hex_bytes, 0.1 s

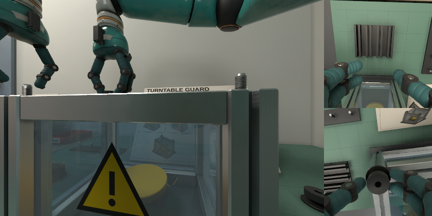R -129 -41 271, 0 100 0, 97 1 -24, 34, tips 0 -26 145, 12 25 147, -12 25 147. L -302 -63 232, 0 100 -1, 19 1 98, 43, tips 0 31 145, 12 -30 146, -12 -30 146. Base. Head -17 0. Camera 174, 0 0 100, 100 0 0

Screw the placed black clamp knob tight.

7FF8008068017FD705BB7800800800800800800800800800800800800800800800A77800800800800800800800800800800800800800800
